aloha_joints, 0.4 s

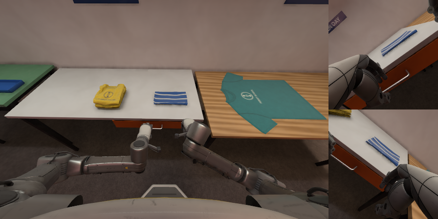R joints 13 29 -53 132 -5 -96 60, 457 -122 891, 0 0 -100, 100 0 0, 42, tips 14 22 134, 25 80 136, 6 80 135, -12 80 131. L joints 24 38 -81 120 -28 -84 92, 477 95 845, 32 0 -95, -95 0 -32, 34, tips 15 -27 134, 25 -76 135, 6 -77 135, -11 -77 132. Torso joints 807. Base. Head 0 50. Camera 131 0 1501, 64 0 -77, 0 -100 0
[0.422, 0.658, -1.410, 2.088, -0.481, -1.472, 1.611, 0.33, 0.015, -0.027, 0.134, 0.025, -0.076, 0.135, 0.006, -0.077, 0.135, -0.011, -0.077, 0.132, 0.222, 0.502, -0.921, 2.302, -0.088, -1.681, 1.055, 0.40, 0.014, 0.022, 0.134, 0.025, 0.080, 0.136, 0.006, 0.080, 0.135, -0.012, 0.080, 0.131, 0.807, 0.000, 0.000, 0.000, 0.001, 0.874]

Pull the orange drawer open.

[0.397, 0.612, -1.453, 1.807, -0.797, -1.335, 1.829, 0.24, 0.015, -0.031, 0.133, 0.025, -0.074, 0.135, 0.006, -0.075, 0.135, -0.011, -0.076, 0.132, 0.222, 0.502, -0.921, 2.301, -0.088, -1.680, 1.055, 0.40, 0.013, 0.022, 0.134, 0.025, 0.080, 0.135, 0.006, 0.080, 0.135, -0.012, 0.081, 0.131, 0.808, 0.000, 0.000, 0.000, 0.002, 0.874]
